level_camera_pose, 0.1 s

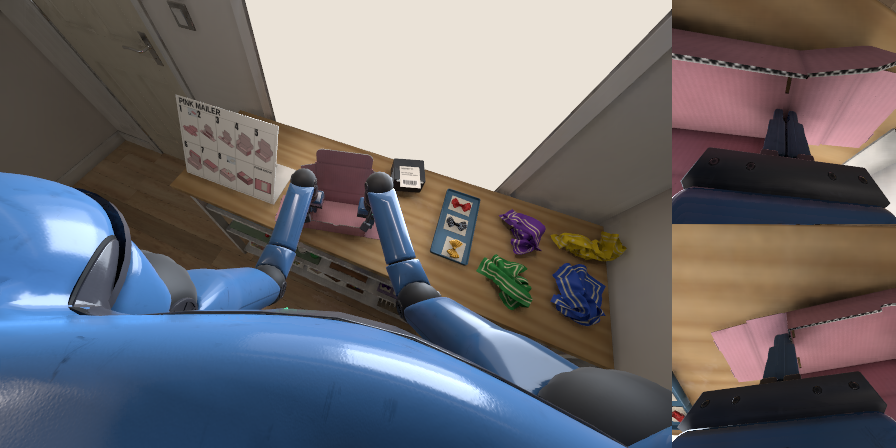R 120 769 408, 1 100 0, -98 1 21, 0. L -88 806 497, 4 98 18, -98 0 21, 7. Camera 824, 0 88 47, 100 0 0
R530692352501600500402501521000 L478702374504598518402500521007

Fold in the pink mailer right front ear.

R530692352500600500402500521000
